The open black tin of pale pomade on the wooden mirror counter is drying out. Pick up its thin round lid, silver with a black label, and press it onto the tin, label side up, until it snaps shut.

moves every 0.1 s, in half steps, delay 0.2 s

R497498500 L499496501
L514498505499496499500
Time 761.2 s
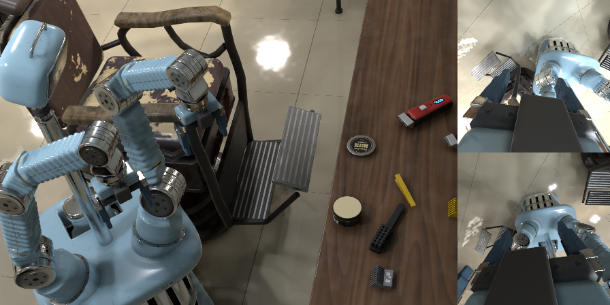C546 R398781475500600500414500450094e331765488 L442782525500600500414500449094e386764564

L543500509498490496500
R499496501 L574504516495482493500
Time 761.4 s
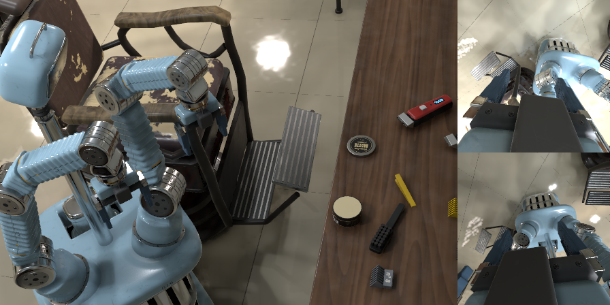C546 R398781475500600500414500450094e331765488 L443782526500600500414500449094e386764564

L600508521494478492500
L613512525492474490500
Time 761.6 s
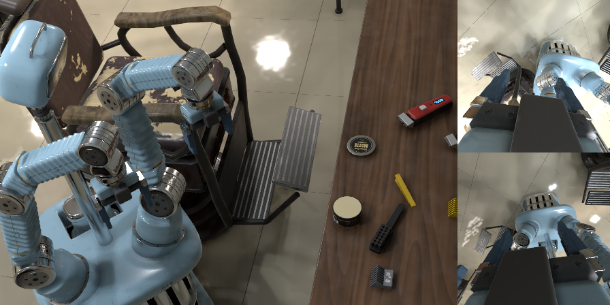C546 R398781475500600500414500450094e331765488 L450782527502600499417501444094e389764564

L619514524494472489500
L619516524494472489500
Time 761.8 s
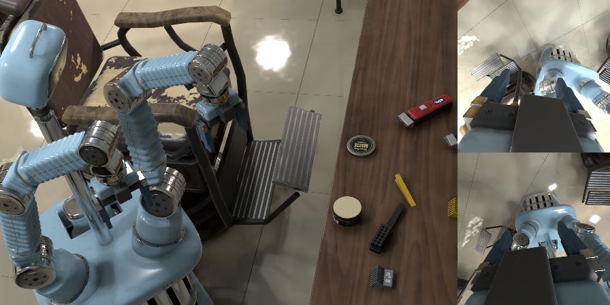C546 R398781475500600500414500450094e331765488 L458783529504600497421501439094e392764563

L619518524494472489500
L616520524492474488500
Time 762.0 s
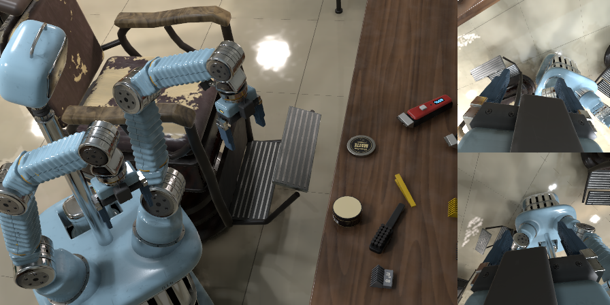C546 R398781475500600500414500450094e331765488 L473785532508600495429503430094e402763561

L617522526492474488500
L617526526492472488500
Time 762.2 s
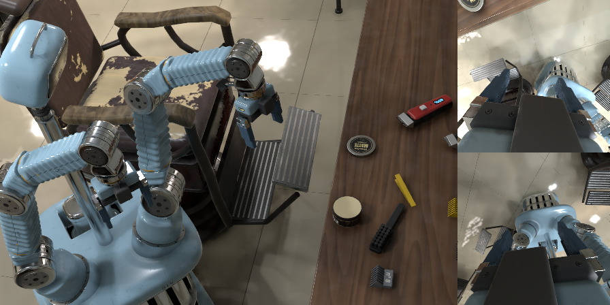C546 R398781475500600500414500450094e331765488 L485788534512599493435503424094e409764560

L616528524494472489500
L616530524495472487500
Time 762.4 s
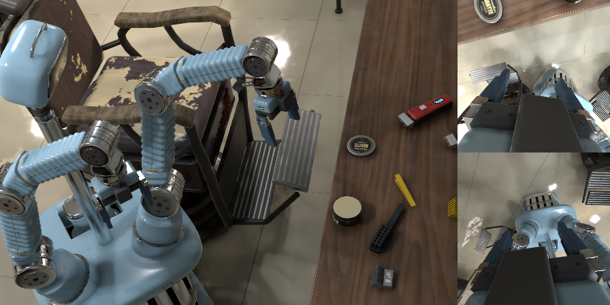C546 R398781475500600500414500450094e331765488 L496790536516598492443503418094e416765560

L616532524495472487500
L613536525492472488500
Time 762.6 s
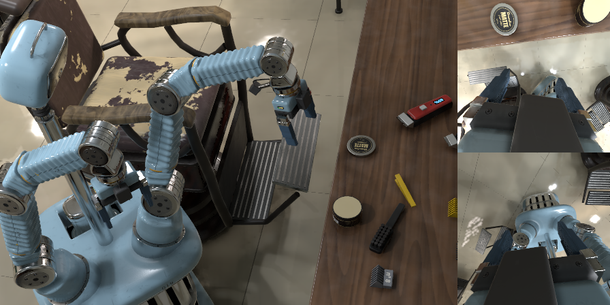C546 R398781475500600500414500450094e331765488 L505793538519598492449503414094e420766559

L612538526492474488500
L604540522492474488500
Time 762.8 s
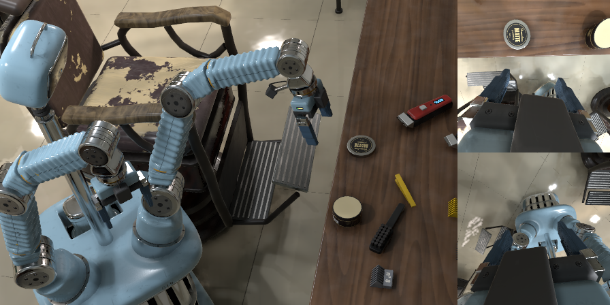C546 R398781475500600500414500450094e331764488 L520798541524597492460503408094e432770558

L597542521494476489500
L577536516495480490500
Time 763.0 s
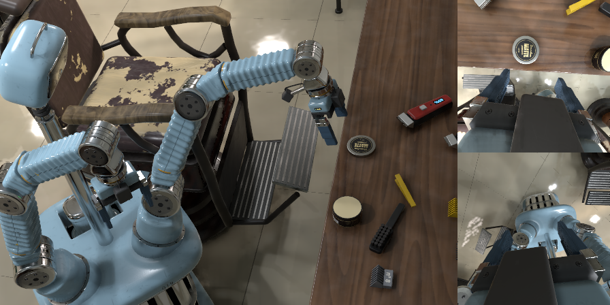C546 R398781475500600500414500450094e331764488 L528801543527596492466502406094e436771558

L556528513497486492500
L531516507497490494500
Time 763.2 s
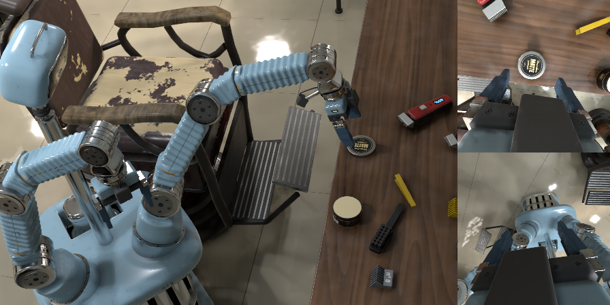C546 R398781475500600500414500450094e331764488 L537806545530595492474501404094e443775557

L513506504
hold
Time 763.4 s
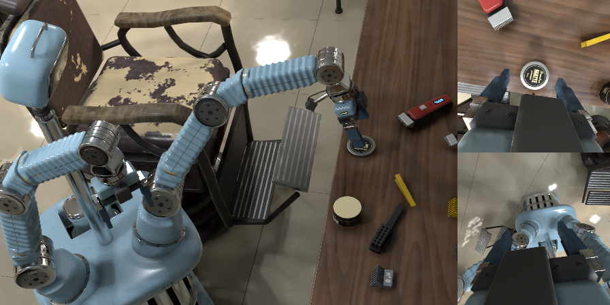C546 R398781475500600500414500450094e331764488 L542809546533594493478500402094e447778557

hold
hold
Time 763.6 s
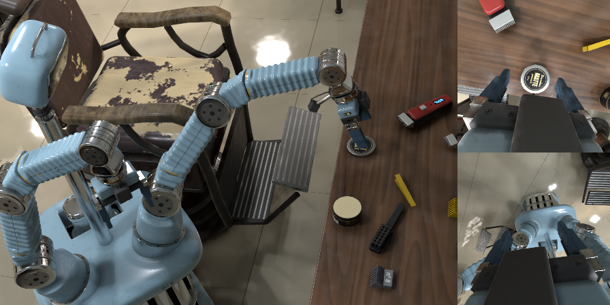C546 R398781475500600500414500450094e331764488 L543809546533594493480500402094e448779557

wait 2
L497494500
L496492502
hold
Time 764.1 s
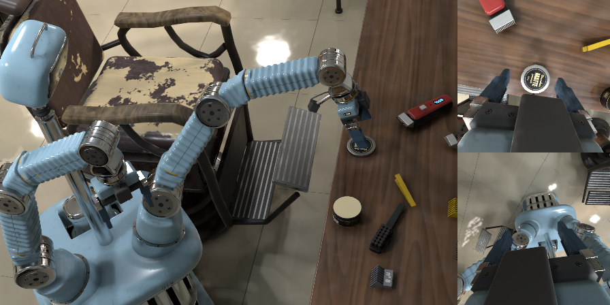C546 R398781475500600500414500450094e331764488 L543809546533594493479500402094e448778557

L497494500
hold
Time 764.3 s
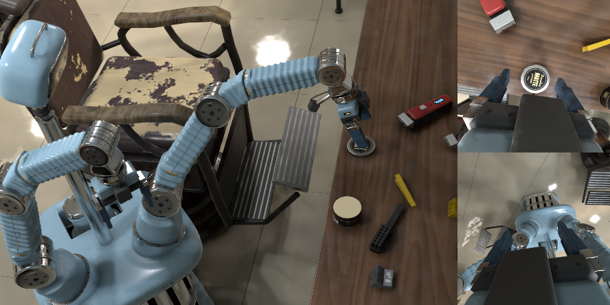C546 R398781475500600500414500450094e331764488 L543809546533594493479500402094e448778557

hold
L494522492
L491544483501500499500
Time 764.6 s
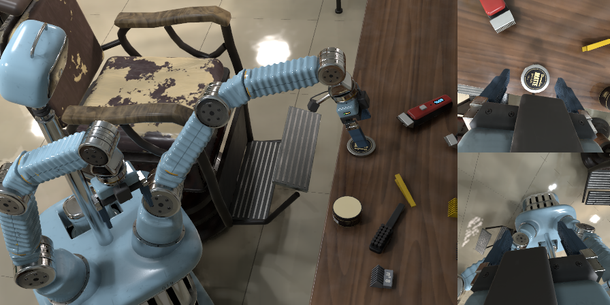C546 R398781475500600500414500450094e331764488 L543809546533594493479500402094e448778557

L492550485
L495534493500500500493
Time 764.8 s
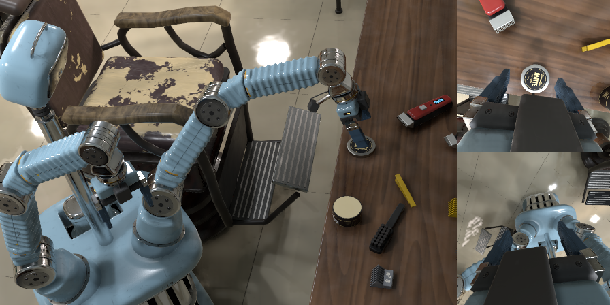C546 R398781475500600500414500450094e331764488 L543810546533594493479500402094e447778557

L497522500
L497514503
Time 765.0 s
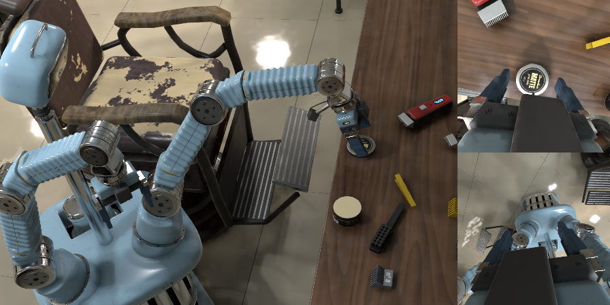C546 R398781475500600500414500450094e331764488 L542817543534594493479501402093e444776557

hold
hold
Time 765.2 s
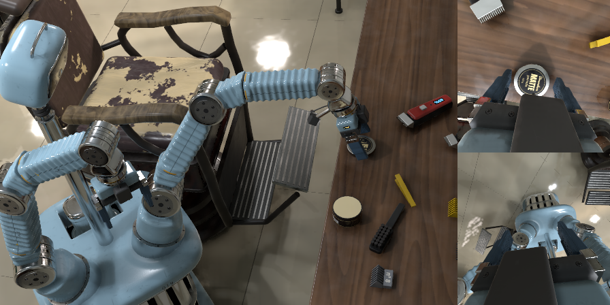C546 R398781475500600500414500450094e331764488 L542819543533594493479500402087e444776557

hold
L497496500500500500460
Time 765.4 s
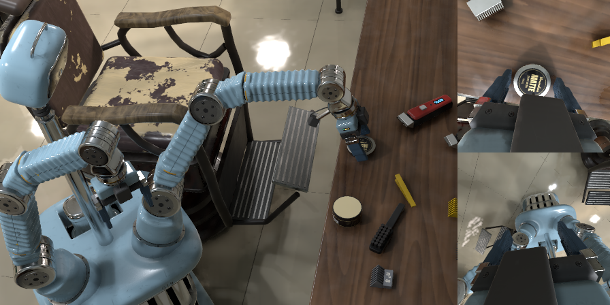C546 R398781475500600500414500450094e331764488 L542820544533594493479500402087e444776558

L497496500500500500460
L497496500501500499460
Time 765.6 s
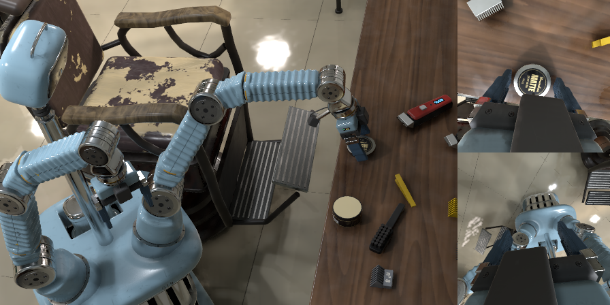C546 R398781475500600500414500450094e331764488 L542820544533594493479500402087e444776558

L499496501501500499490
L499496501500500500490
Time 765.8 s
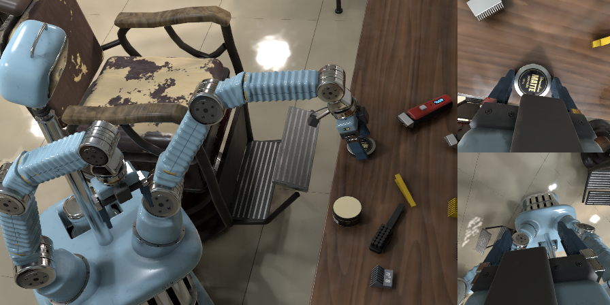C546 R398781475500600500414500450094e331764488 L542820544533594493479500402075e444776558

L497496500500500500490
L497496500
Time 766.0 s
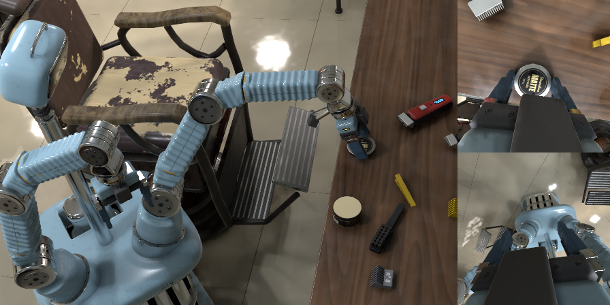C546 R398781475500600500414500450094e331764488 L542820544534594494479501402075e444776558

hold
hold
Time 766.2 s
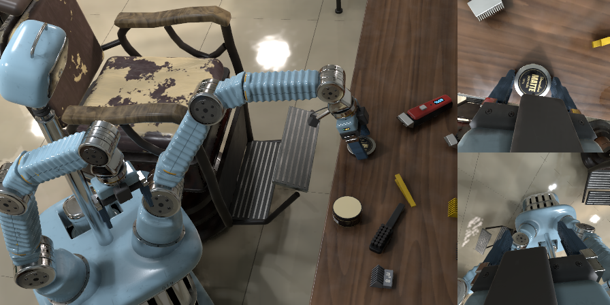C546 R398781475500600500414500450094e331764488 L542820544534594494480501402075e444776558

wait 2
L497474494499500499500
L494452486
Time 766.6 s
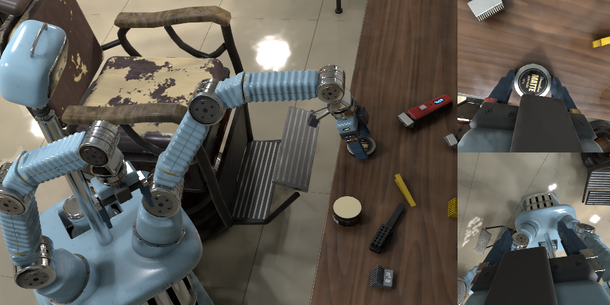C546 R398781475500600500414500450094e331764488 L542820544534594494479501402075e444776558

L486430462498500496500
L479426437500500494500
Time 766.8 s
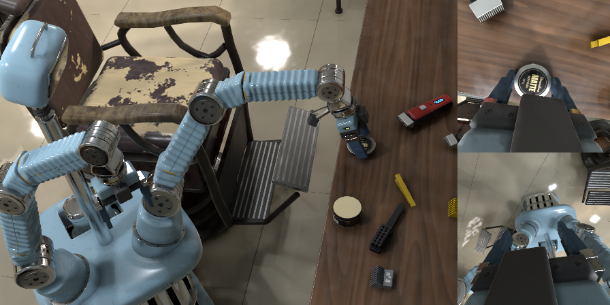C546 R398781475500600500414500450094e331764488 L542816543534594493479500402075e444776557

L472436412498500493500
L467454400498502493500
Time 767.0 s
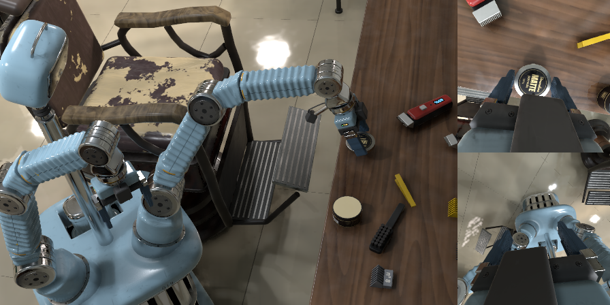C546 R398781475500600500414500450094e331764488 L540809537536593493480500402075e443775556

L464472391497500494500
L464480388497500494500
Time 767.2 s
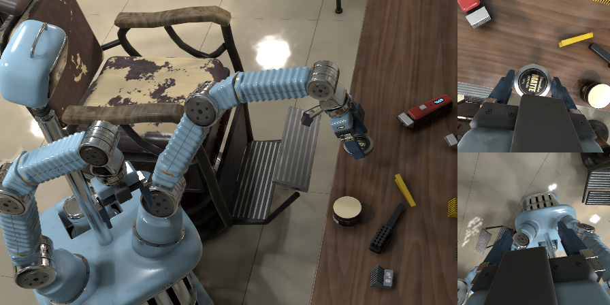C546 R398781475500600500414500450094e331764488 L537804527538592493479501402075e442774554

L464490391497500494500
L464494391498502493500e503500481
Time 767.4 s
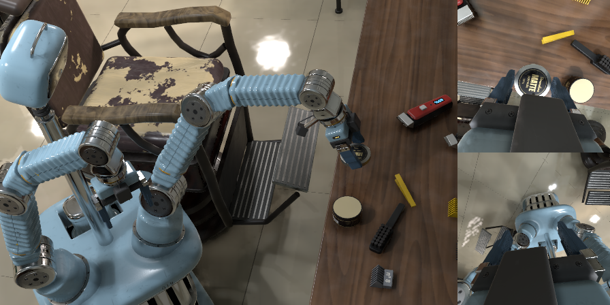C546 R398781475500600500414500450094e331764488 L535803519539592492480500402075e441774553

L464498397
L469500409498500496500
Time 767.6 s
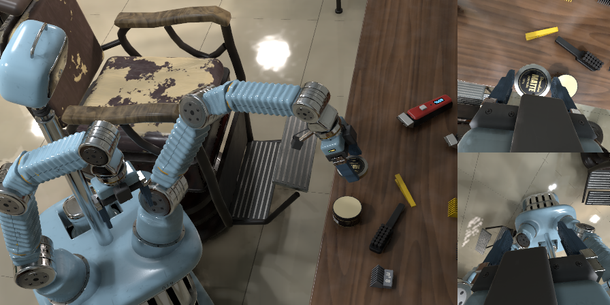C546 R398781475500600500414500450094e331764488 L531802508541591491480500402075e440773551

L474500425
L479500443498500496500
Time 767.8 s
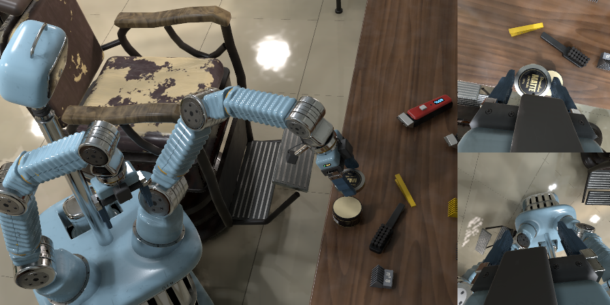C546 R398781475500600500414500450094e331765488 L527802495543590491479500402075e442774547

L489500468
hold
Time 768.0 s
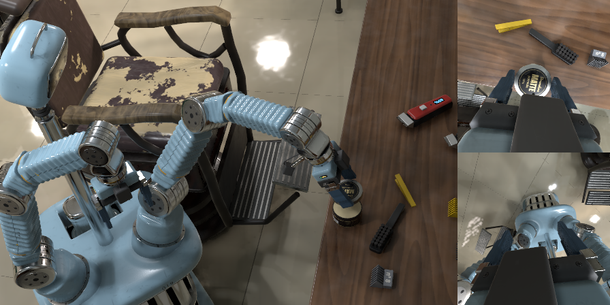C546 R398781475500600500414500450094e331765488 L525803489544589491479500402075e442774545

L497496500
hold
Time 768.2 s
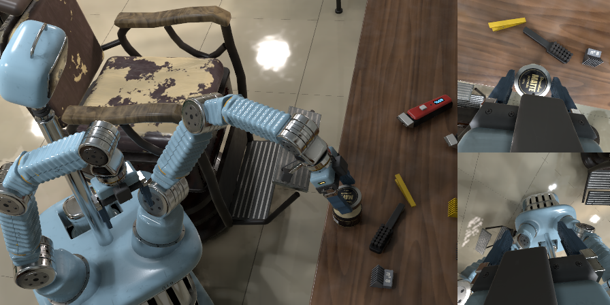C546 R398781475500600500414500450094e331765488 L525803488544589491479500402075e442774545

hold
L497514503
L497530506
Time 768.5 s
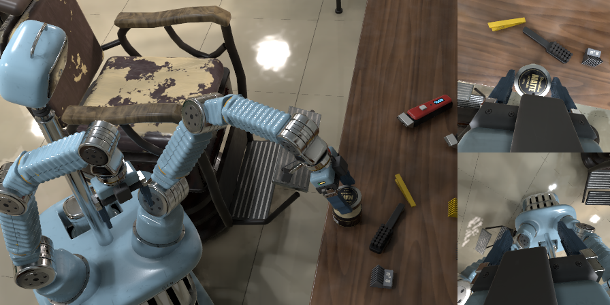C546 R398781475500600500414500450094e331765488 L525803488544589491479500402075e442774545

L497532506
L497520503
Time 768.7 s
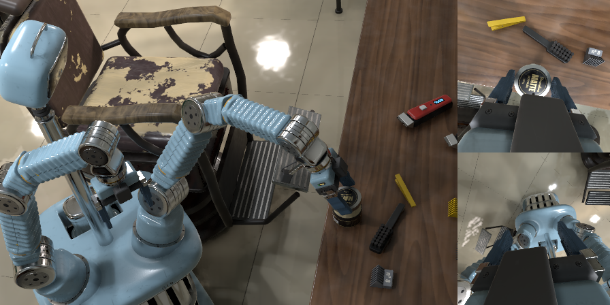C546 R398781475500600500414500450094e331765488 L525806488544589491479500402075e441774546

L500512500
L501506499
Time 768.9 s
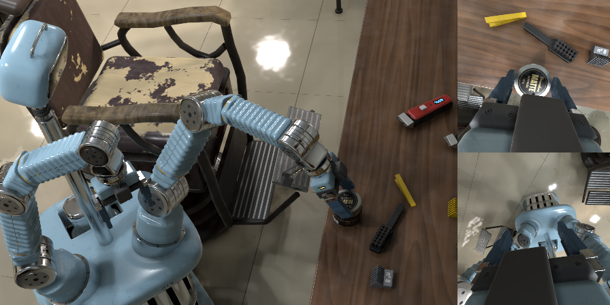C546 R398781475500600500414500450094e331765488 L525809488544589491479500402075e441773547

L503504500501500501500
L504502498502500504500
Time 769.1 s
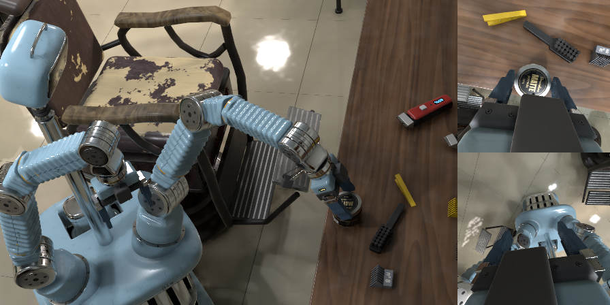C546 R398781475500600500414500450094e331765488 L525810488544589491479500402075e441773547

L503502500503500511500
L500504500504500517500
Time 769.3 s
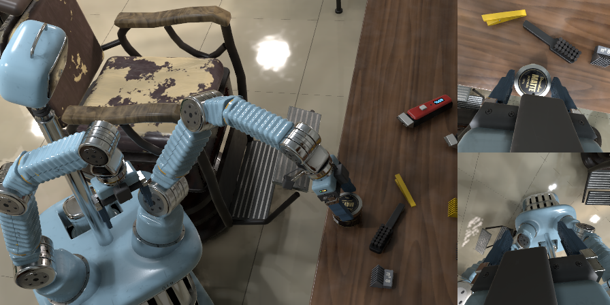C546 R398781475500600500414500450094e331765488 L526811488543590491479500402075e442774546

L500506500503500514500
L499508499502500510500
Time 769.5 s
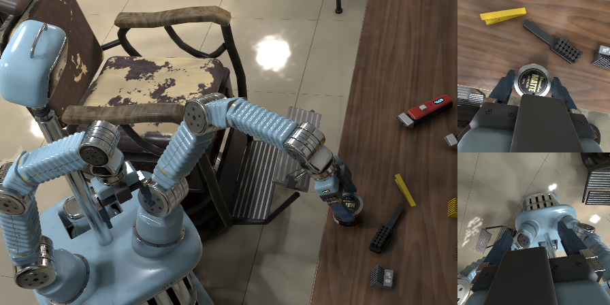C546 R398781475500600500414500450094e331765488 L526811488538592492479500402075e445776544

L499508501
L499510501
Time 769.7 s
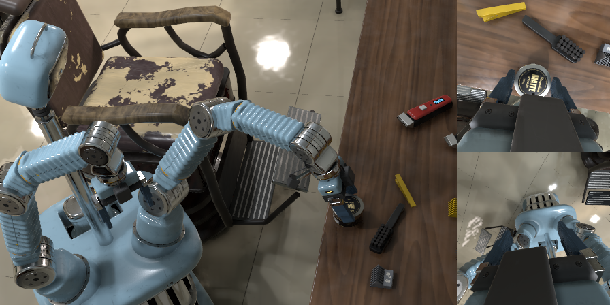C546 R398781475500600500414500450094e331765488 L526812488535593493479500402075e446777543

L500514500
L500520500
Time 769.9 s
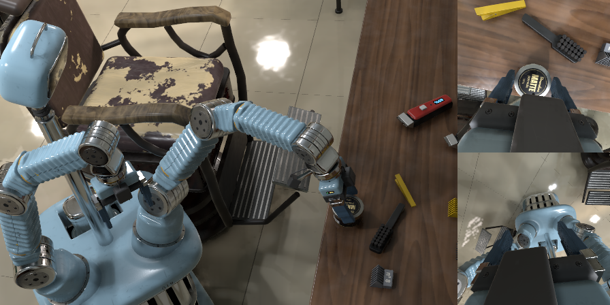C546 R398781475500600500414500450094e331765488 L526813488534594493479500402075e447777542

L500518500
hold
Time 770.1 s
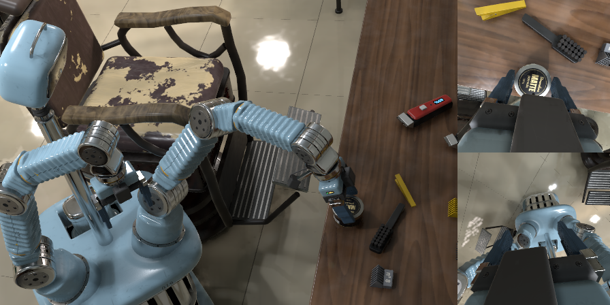C546 R398781475500600500414500450094e331764488 L526813488534594493479500402075e447777543

hold
L499508501
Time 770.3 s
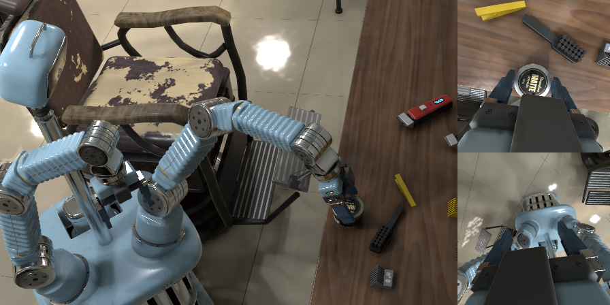C546 R398781475500600500414500450094e331764488 L526813488535593493479500402075e447777543

L496500502502500504519
L496498502
hold
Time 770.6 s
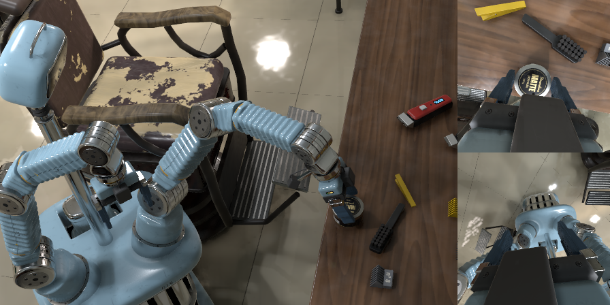C546 R398781475500600500414500450094e331765488 L526813488535594493479500402075e447777543

hold
L496490502
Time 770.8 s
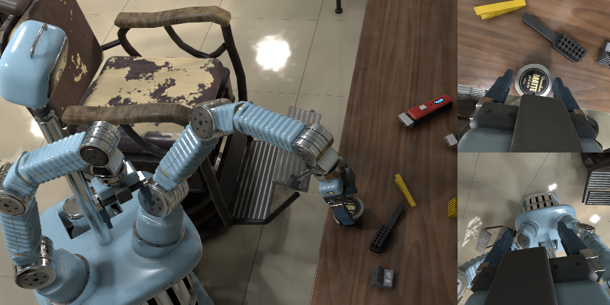C546 R398781475500600500414500450094e331765488 L526813488533594493479501402090e447778542

L493472502
L486452503
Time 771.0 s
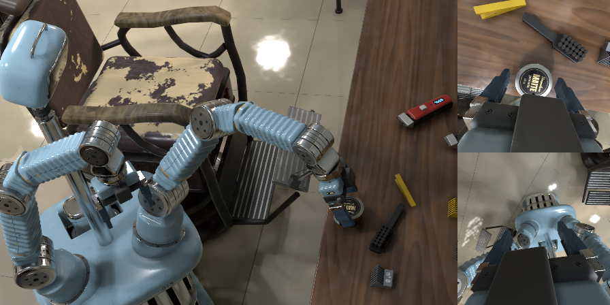C546 R398781475500600500414500450094e331765488 L526813488533594494479501402094e447777542

L471434506
L457428509
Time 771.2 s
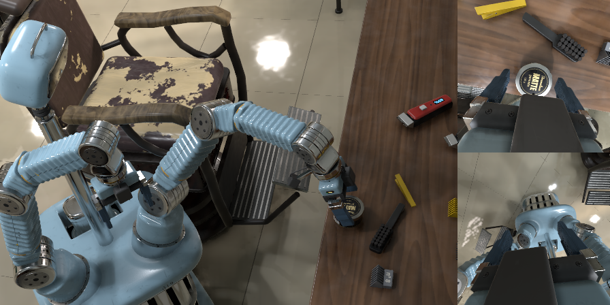C546 R398781475500600500414500450094e331765488 L526812488533594494479501402094e447777542

L443430513
L438440514
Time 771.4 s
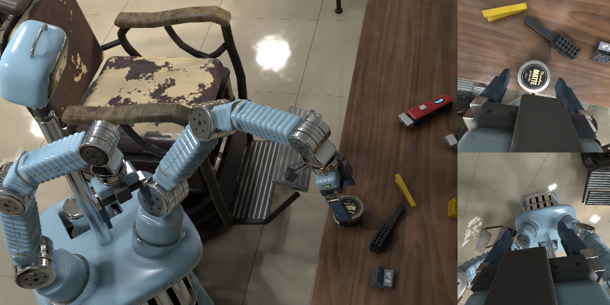C546 R398781475500600500414500450094e331765488 L523806489533594493479501402094e446777541

L443452513
L451466509
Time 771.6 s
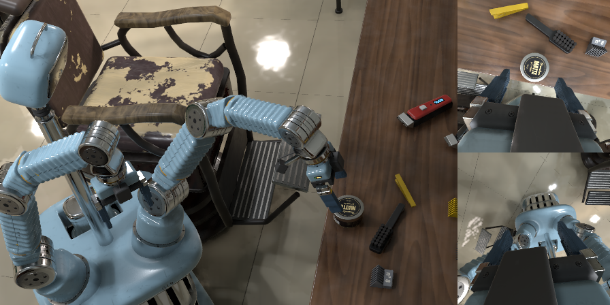C546 R398781475500600500414500450094e331765488 L517797490533594493479500402094e441774543

L469480507500500500500
hold
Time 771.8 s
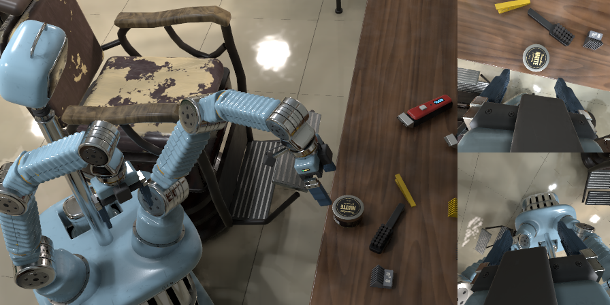C546 R398781475500600500414500450094e331765488 L512794491533594493479500402094e440773544

hold
hold
